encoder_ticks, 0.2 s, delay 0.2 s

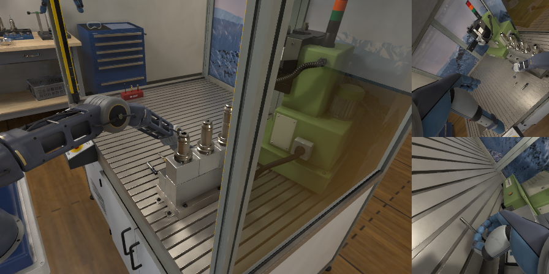R joints -24 83 -10 50 -23 14 46, 892 87 28, 0 0 -100, 100 1 0, 0, tips 15 32 90, 16 46 91, 5 38 54, -9 35 48. L joints 4 -16 -20 99 10 62 -26, 527 258 638, 0 0 -100, -100 0 0, 81, tips 13 10 103, 18 -89 104, 3 -89 105, -11 -90 102. Torso joints 711. Camera 352 -660 755, 54 65 -54, 80 -60 7
1780,2996,1939,2619,1782,2204,2573,0,15,32,90,16,46,91,5,38,54,-9,35,48,2088,1864,1822,3177,2163,2756,1748,81,13,10,103,18,-89,104,3,-89,105,-11,-90,102,711

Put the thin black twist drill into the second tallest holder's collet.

1786,2999,1956,2615,1737,2207,2604,0,15,35,88,17,44,90,5,38,54,-9,35,49,2086,1856,1820,3221,2163,2720,1741,81,13,10,103,18,-89,104,3,-89,105,-11,-90,102,729
